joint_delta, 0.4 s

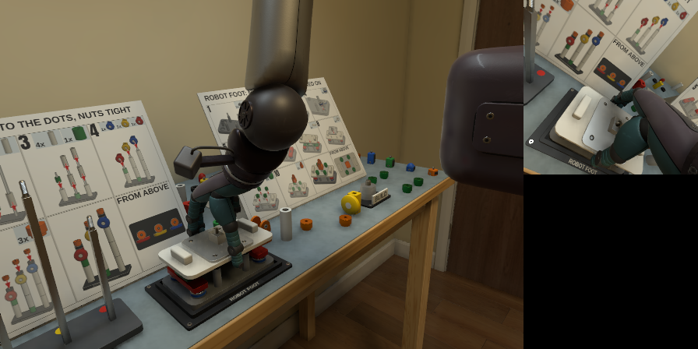R joints -5 61 17 121 27 -44 -18, 462 131 59, 2 2 -100, 100 -1 2, 88, tips 16 -5 125, 24 99 125, 6 98 125, -10 43 56, -22 42 51. Torso joints 866. Base. Camera 54 396 329, 71 -63 -31, -68 -73 -6

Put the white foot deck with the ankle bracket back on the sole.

R502510500495493497504485t500532501i499482502m500483500r500500500l501499501 B500500500
